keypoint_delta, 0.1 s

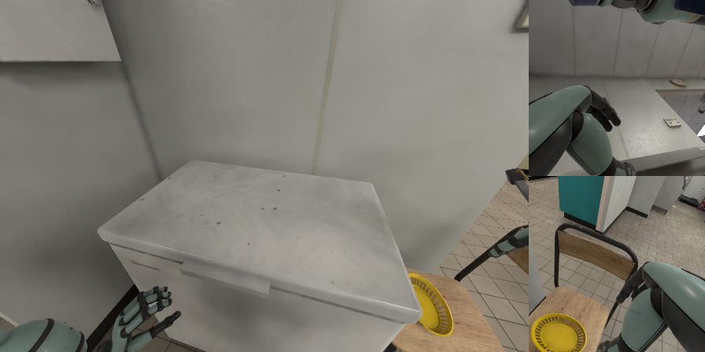R 541 360 255, -2 96 27, 96 9 -26, 40, tips 15 9 124, 15 84 126, 6 43 74, -10 40 66. L -217 484 212, 84 -5 54, 4 100 3, 56, tips 15 -12 124, 21 -83 125, 4 -83 126, -12 -83 122. Camera 1297, 0 52 86, 100 0 0

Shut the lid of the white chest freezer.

R500500500t500500500i500501500m500501499r500501500 L494501495500505500499496500t500501500i500500500m500500500r500500500
